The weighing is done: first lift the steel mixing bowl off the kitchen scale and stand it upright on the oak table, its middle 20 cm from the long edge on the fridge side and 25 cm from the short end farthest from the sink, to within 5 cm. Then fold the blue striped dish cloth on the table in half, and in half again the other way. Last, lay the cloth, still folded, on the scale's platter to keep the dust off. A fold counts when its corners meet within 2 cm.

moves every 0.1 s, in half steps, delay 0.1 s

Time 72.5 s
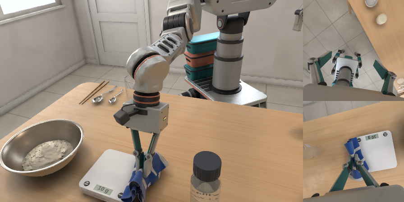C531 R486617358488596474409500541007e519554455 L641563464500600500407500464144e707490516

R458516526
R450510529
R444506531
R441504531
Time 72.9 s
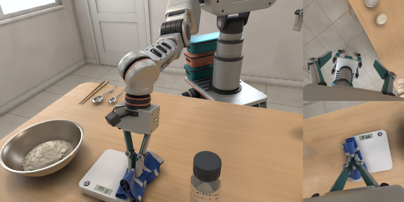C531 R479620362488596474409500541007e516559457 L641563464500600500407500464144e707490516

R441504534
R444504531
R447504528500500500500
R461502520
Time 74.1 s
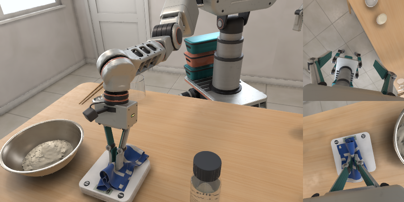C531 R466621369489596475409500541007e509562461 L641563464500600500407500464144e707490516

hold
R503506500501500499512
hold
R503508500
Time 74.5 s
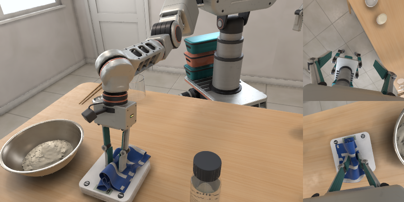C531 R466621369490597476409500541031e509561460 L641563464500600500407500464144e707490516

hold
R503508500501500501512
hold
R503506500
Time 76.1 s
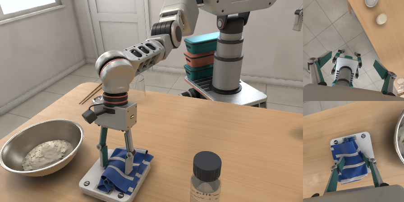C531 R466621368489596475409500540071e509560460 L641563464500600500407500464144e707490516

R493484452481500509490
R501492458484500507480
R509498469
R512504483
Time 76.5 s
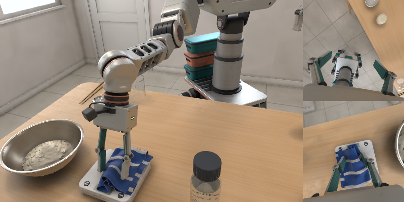C531 R465619361485593467408500540051e510560460 L641563464500600500407500464144e707489516

R509506492
R503514497
R501522499
R500520500
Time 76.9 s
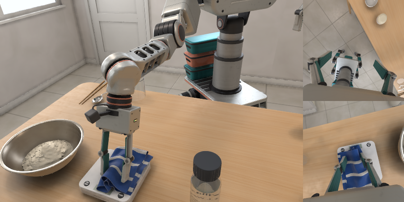C531 R467620360485593465408500540051e511560459 L641563464500600500407500464144e707490516

hold
hold
hold
hold
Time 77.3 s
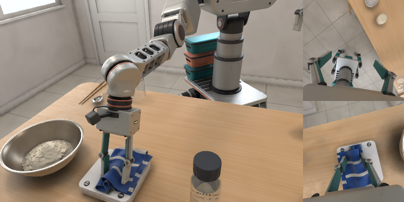C531 R467621360485592465408500540051e511560459 L641563464500600500407500464144e707490516

R497510503501500501515
R493510504501500501525
R487510507
R484510507500500500533
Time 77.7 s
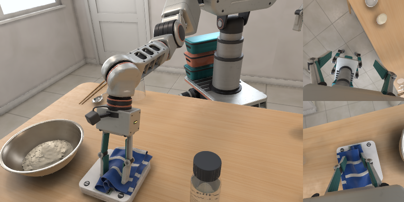C531 R466621360485592465408500540060e511560459 L641563464500600500407500464144e707490516

R486510505
R484508507500500500510
R483510505
R483508505500500500504
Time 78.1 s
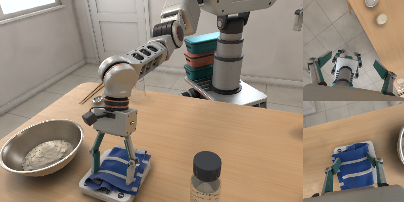C531 R464622361485592465408500540096e510561460 L641563464500600500407500464144e707490516

R483508505501500501500
R484508504
R487508504
hold
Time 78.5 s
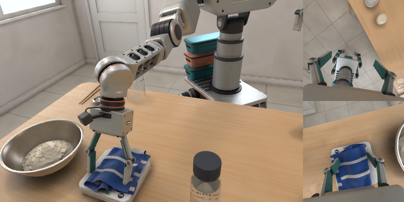C531 R461622361485592465408501540101e509560460 L641563464500600500407500464144e707490516

hold
hold
R499508501
hold
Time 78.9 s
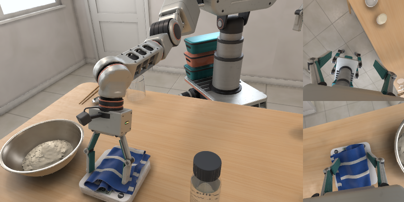C531 R461623362486592464408501540101e508559460 L641563464500600500407500464144e707490516

R499504501
R500486503504500504500
R501468501506500506475
R514456500507500507500
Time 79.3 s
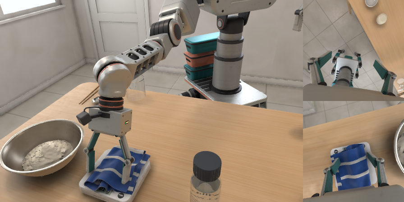C531 R461622362485593465409500540101e508559460 L641563464500600500407500464144e707490516

R528454495507500507460
R543470493508500506460
R553488489510500507460
R554502487510500510460
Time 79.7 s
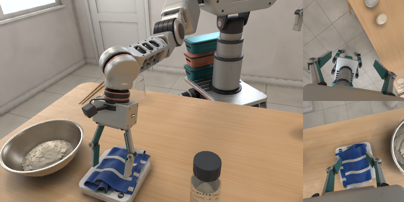C531 R465616361482593469409495540078e511559459 L641563464500600500407500464144e707489516

R553512486508500512460
R538522491505500509460
R521524493503500506472
R509528497
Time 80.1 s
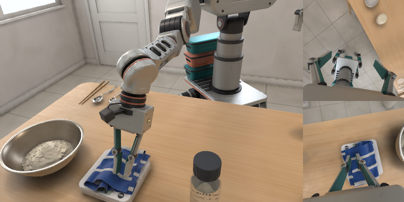C531 R473618359477593473409489540015e516557457 L641563464500600500407500464144e707489516

R501526499500500500520
R494518503499500496500
R486510505496500493533
R483506508497500491500
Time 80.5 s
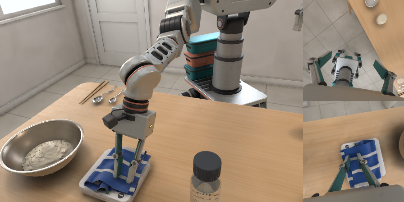C531 R473620359477593473409489540039e516556456 L641563464500600500407500464144e707490516

R481508509499500493513
R479508509499500496500
R480508511499500496514
R477508511
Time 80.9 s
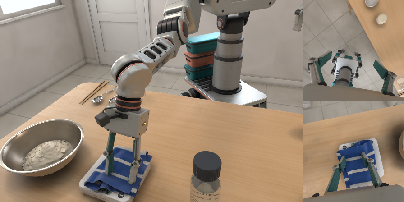C531 R470621360481594471409494540063e514557457 L641563464500600500407500464144e707490516

R479508509500500497514
R479508509
R480508508500500497513
R480508508
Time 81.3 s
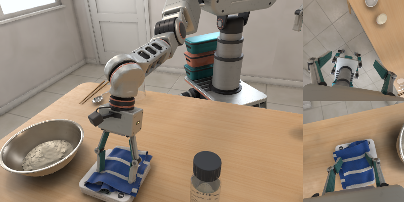C531 R467621362482594470409495540090e512558458 L641563464500600500407500464144e707490516

R480508508500500500507
R477508508500500500500
R479508507
R483508505
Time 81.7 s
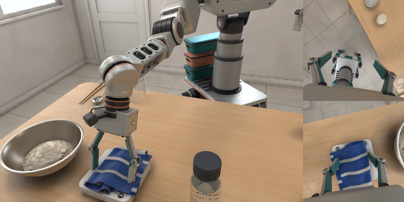C531 R464622363483594470409496540105e510558459 L641563464500600500407500464144e707490516

hold
hold
hold
R499504501
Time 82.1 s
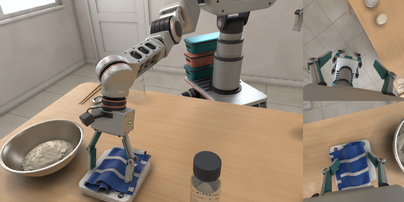C531 R462622363484594470409497540105e509557459 L641563464500600500407500464144e707490516

R501504501501500504504
hold
R504504502501500501507
R507506502
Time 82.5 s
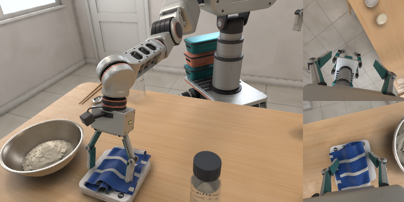C531 R462622363483594470409496541112e509558459 L641563464500600500407500464144e707490516

R507504502
hold
hold
R503504500
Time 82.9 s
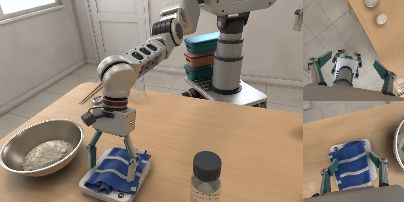C531 R463622363483594470409497541112e510559459 L641563464500600500407500464144e707490516

hold
hold
R503498500504500510495
R507494499508500517462
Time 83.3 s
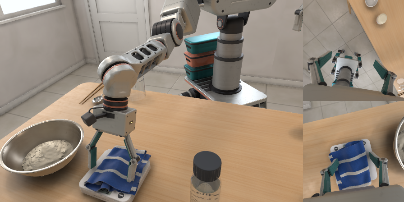C531 R463623363483594470409497541112e510559459 L641563464500600500407500464144e707490516

R521490493508500520500
R534490490507500516461
R530498491503500506500
R517506495499500496500
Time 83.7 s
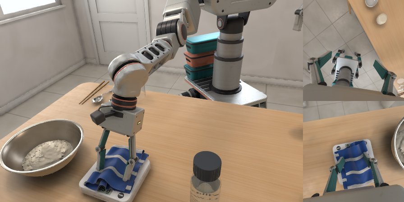C531 R466620363476593473409488540072e513559458 L641563464500600500407500464144e707489516

R506510497493500484500
R500514500491500479509
R496512501492500480500
R494512503496498487516
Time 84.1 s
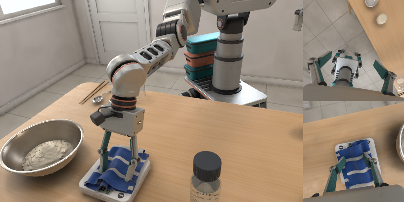C531 R467621362482594470409496541071e513560459 L641563464500600500407500464144e707490516

R491510503
R490508504499500499504
R490508504500500500500
R490508504
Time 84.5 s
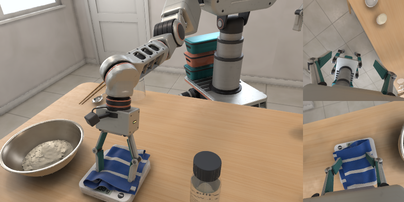C531 R466622363486594469409500540093e511560459 L641563464500600500407500464144e707490516

R491508503
hold
hold
hold
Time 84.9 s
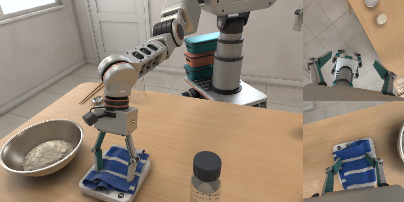C531 R465622363487594468408501540093e510560459 L641563464500600500407500464144e707490516

hold
R498484504
R500458506
R504432513
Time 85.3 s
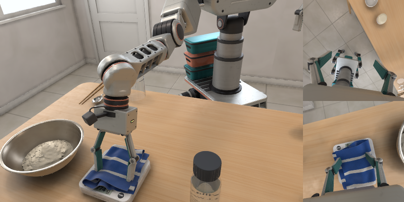C531 R465622363487594469409500540093e510560459 L641563464500600500407500464144e707490516

R511412523
R519404543e504548521
R527404560e495560532
R532404572
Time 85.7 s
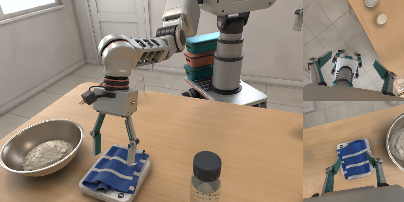C531 R466608367486594468409500541094e512565461 L641563464500600500407500464144e707489516

R536406576
R534418567
R526436553
R518460533
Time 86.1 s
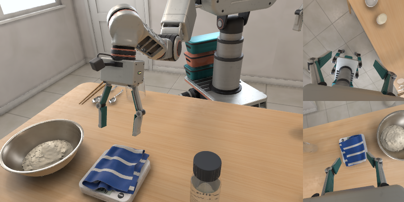C531 R471594378485593468409499541094e510574467 L641563464500600500407500464144e707490516

hold
R504492507
hold
hold
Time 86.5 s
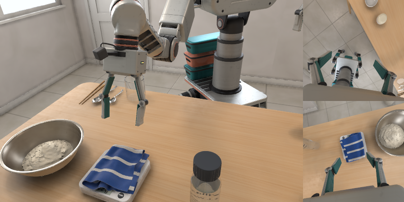C531 R473591381486594469409500540094e507575469 L641563464500600500407500464144e707490516

hold
hold
hold
hold
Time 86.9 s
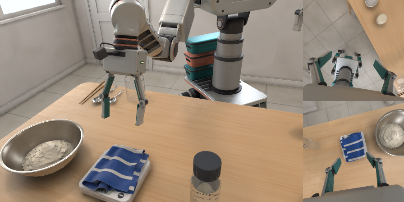C531 R473591381486594469408500540094e506574469 L641563464500600500407500464144e707490516

hold
hold
hold
hold
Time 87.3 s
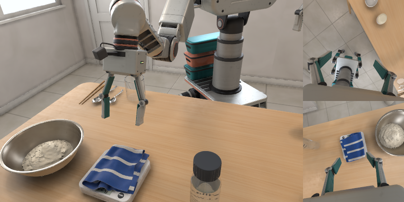C531 R473591381486594469408500540094e506574469 L641563464500600500407500464144e707490516

done
